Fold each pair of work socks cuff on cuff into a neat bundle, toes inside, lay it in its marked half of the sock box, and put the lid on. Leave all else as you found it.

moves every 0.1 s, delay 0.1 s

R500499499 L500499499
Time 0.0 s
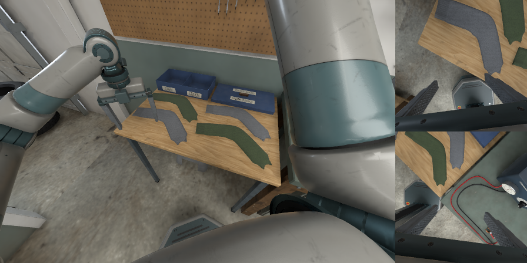C550 R611556310500600500595500532128e530488330 L440598338500600500595500532128e375566295 E482549

B501502497
B504505488
B509511476
B513516465
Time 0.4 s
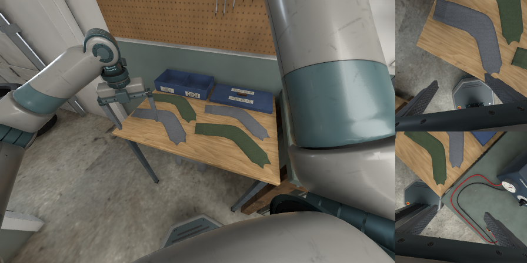C550 R611556310500600500595500532128e529488331 L439598338500600500595500532128e375566296 E482549

B517521455
B521525446
B524528438
B526530431
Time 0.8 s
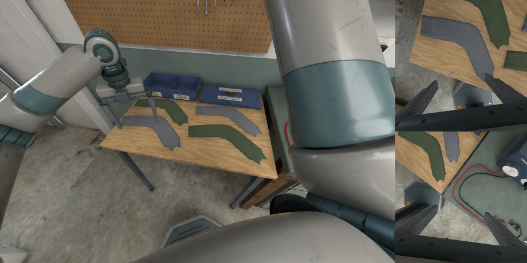C550 R611556310500600500595500532128e529488331 L440598338500600500595500532128e375566292 E482549

B528532427
B529534424
B530534423
B530533424
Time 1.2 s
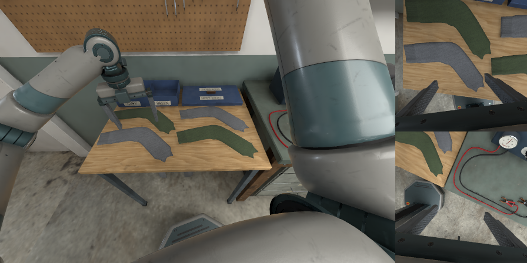C550 R611556310500600500595500532128e530488331 L440598338500600499595500532128e375566296 E482549

B528532427
R501500499 B526530432
B523527438
B520524446
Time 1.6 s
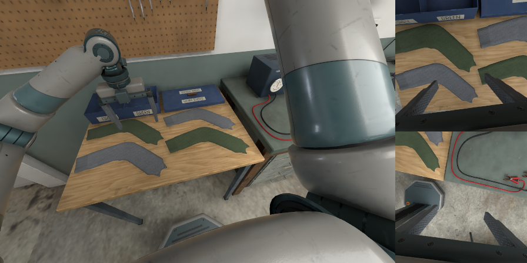C550 R611556310500600500595500532128e529488330 L440598338500600499595500532128e376565292 E482549

B517520455
B513516466
B508510477
B503505489
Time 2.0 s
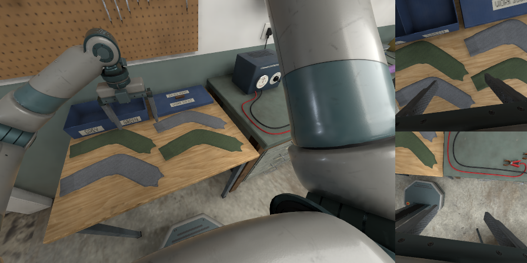C550 R611556309500600500595500532128e530488330 L440598337500600499595500532128e376565295 E482549

hold
hold
hold
hold
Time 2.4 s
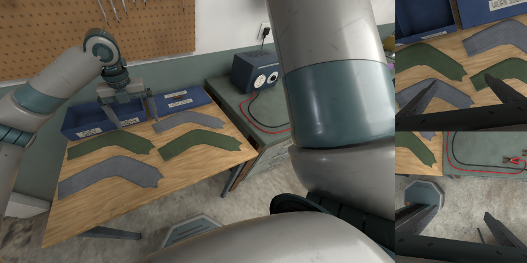C550 R611556310500600500595500532128e530488331 L440598338500600500595500532128e375566296 E482549

hold
hold
hold
hold
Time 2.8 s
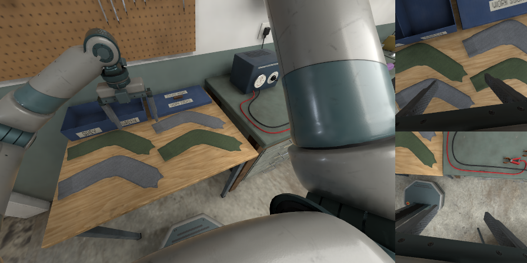C550 R611556310500600500595500532128e530488331 L440598338500600500595500532128e375566296 E482549

E512498
E538495
E567492
E585489
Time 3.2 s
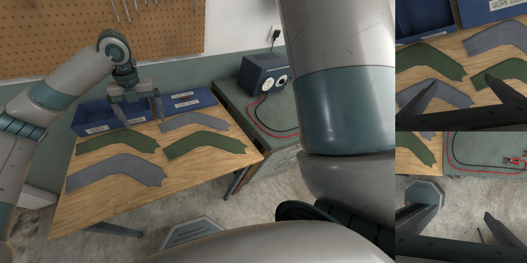C549 R621556294500600500598500519128e543488325 L455598344500600500598500519128e385566311 E489548

E581490
E557493
hold
hold
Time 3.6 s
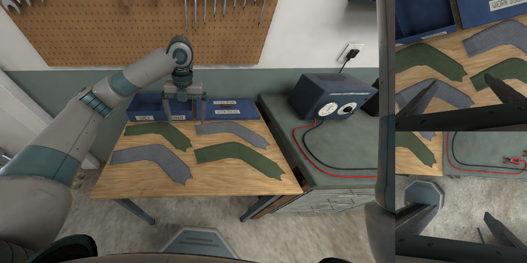C547 R635557257500600500600500491128e569489309 L489599352500600500600500491128e414567339 E506546

hold
hold
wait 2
R492496498496501501500 L504508506500497499477e497494500
R484492496492503503494 L509517513500494499460e498486501
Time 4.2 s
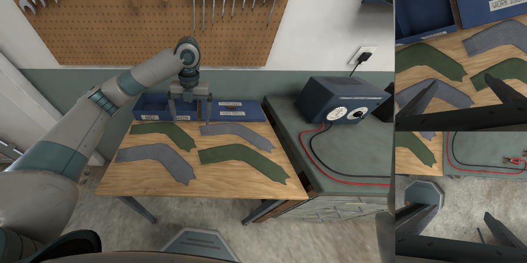C547 R635557255500600499599500490128e569490308 L491599352500600500599500490128e415566340 E506546

R474487495487505505500 L514526521500491499460e500479502
R468485494483506506497 L518531526500488498460e502479502
R464483494481507507500 L519534528501487497460e507493502
R462482495481507507496 L518536528501487497482e512508502
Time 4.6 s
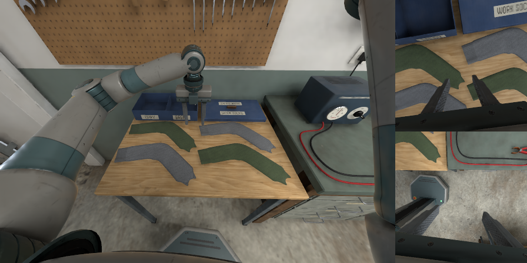C547 R626553253494598483599503483119e562497314 L497609360501600499600499502036e416560341 E506546

R461482495481507507500 L517539526501491497500
R460481496481507507495 L515540525
R457481497481507507500e473532515 L512537520501498499500
R453480498482507507494e469530512 L509531515
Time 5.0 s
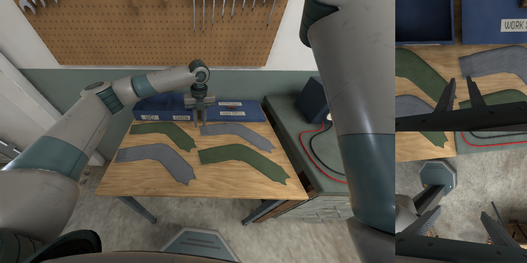C547 R613546252484591462596506474110e552508320 L503623369504600499599496512030e421567341 E506546

R447480499484507506500 L505519508
R442479499487507504494e468537510
R438480500489506503500e474549513 L500501500
R436482501490506503493e481559515
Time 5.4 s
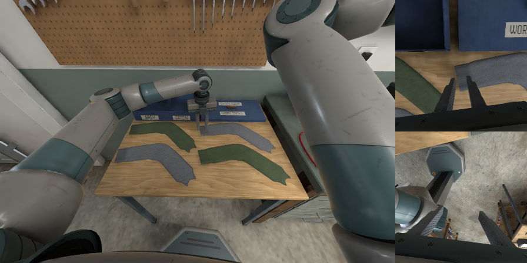C547 R594539252476581447593505465098e541520323 L504630372504600500599496512030e423569341 E506546

R436487506489506504500e486566514
R439491510489506504500e491568512
R458496509492505503500e508560511 L500499499
R479498504e527546510
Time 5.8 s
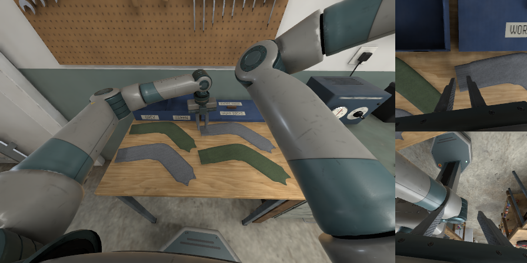C547 R570535255470573438591502458091e537542327 L505630372504600500599496512030e423569341 E506546

Re541535509
Re547531507 Le502501500
Re548529505
Re550528502
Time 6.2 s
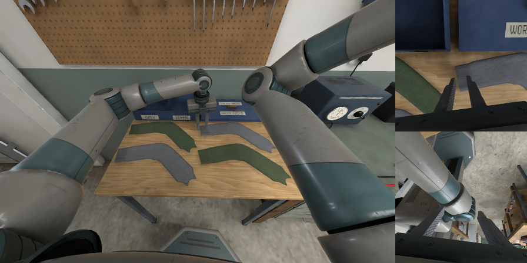C547 R569535255469572438590502457091e552552330 L504629372504600500599496512030e423570341 E506546

Re551528500
Re552524497
Re550523495
Re553520492
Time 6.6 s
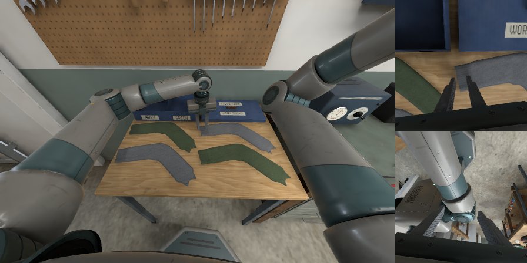C547 R569535255468572438590502457091e570560330 L504630372504600500599496512030e423570341 E506546

Re552518490
Re553514487
Re552512485
Re551509483
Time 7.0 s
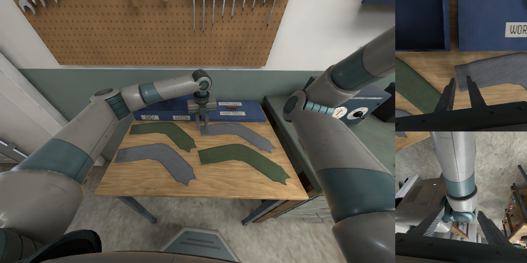C547 R569535255468572438590502457091e589565326 L504630372504600500599496512030e423570341 E506546

Re552507480
Re551504478
R499500499e550502476
Re550498473
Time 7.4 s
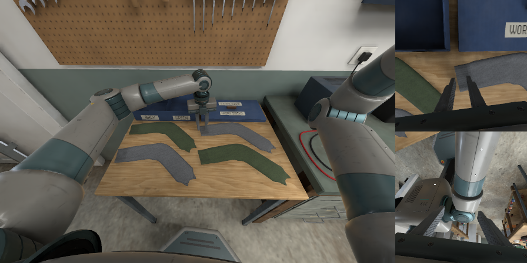C547 R569535255468572438590502457091e607565318 L504630372504600500599496512030e423570341 E506546

Re547495472
Re545493471
Re542490470
Re540488469
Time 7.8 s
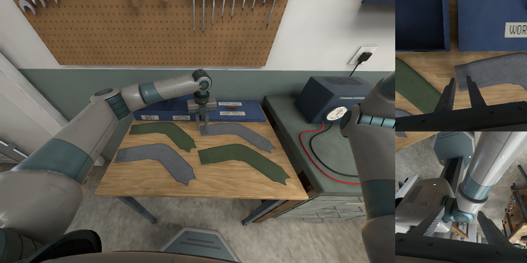C547 R569535255468572438590502457091e623562308 L504630372504600500599496512030e423570341 E506546

Re539485467
Re536484467
Re533482467
Re530479467
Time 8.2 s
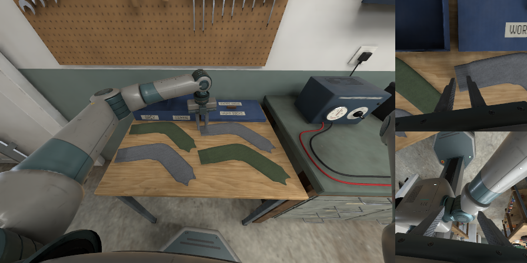C547 R569535255468571438590502457091e637556297 L504630372504600500599496512030e423570341 E506546

Re527479467
Re527475464
Re526474463
Re520478468
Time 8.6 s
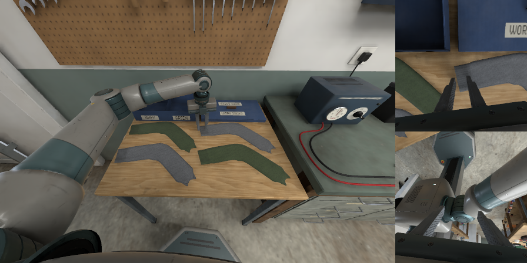C547 R569535255468571437590502457091e646548285 L504630372504600500599496512030e423570341 E506546

Re516477471
Re514478472
Re511477474
R494502503503501500492e506478481
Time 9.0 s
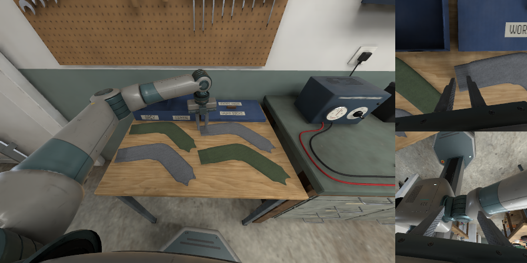C547 R569535255468571437590502457091e651539275 L504630372504600500599496512030e423570341 E506546

R482511512508503498500e498483498
R474523523513504496492e492490512
R476534531517505495500
R485543536519505495493
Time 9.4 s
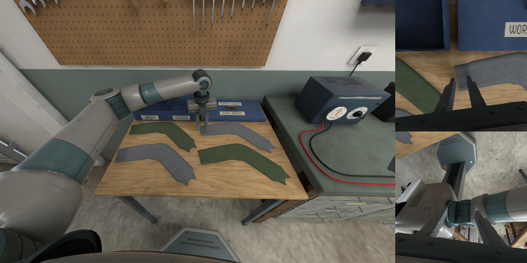C547 R563540261469578446589504455075e650535276 L504630372504600500599496512030e422570341 E506546

R496549540520505495500
R503552542519505495494e505519498
R508551545518505495500e507523495
R511549546515505495496e507524494
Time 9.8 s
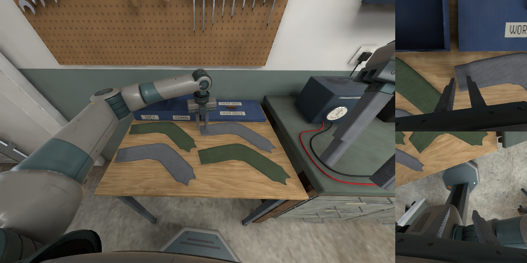C547 R561558275471590467587510451062e651540277 L504630372504600500599496512030e423570341 E506546

R515547547512506493500e505523496
R517546547510507492497
R518546548508507492500
R519546548507507492497
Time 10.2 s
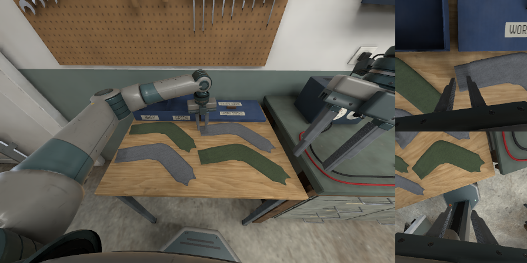C547 R568577294477596482583510446055e652549276 L504630372504600500599496512030e423570341 E506546

R519545549507507493500
R519545549507507493497
R520544548507507493500e497520503
R520544547506506493500e497519504
